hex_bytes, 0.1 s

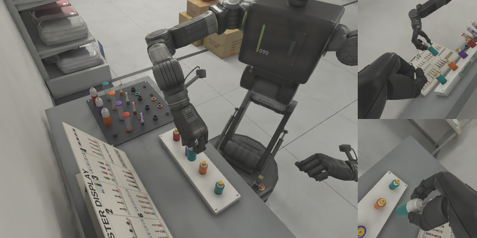R 54 537 420, 0 100 1, 60 0 -80, 23, tips 14 26 124, 23 63 125, 6 64 125, -10 43 56, -22 42 51. L 386 624 371, -79 61 -10, 62 77 -15, 0, tips 35 -65 102, 21 -42 64, 6 -40 64, -10 -38 59, -22 -37 55. Base. Camera 741, 1 72 70, 100 -2 0

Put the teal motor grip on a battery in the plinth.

83E8F57FC7E37EE75BEB3800800800800800800800800800800800800800800800800800800800800800FFF800800800800800800800800800800800800800800800800800800
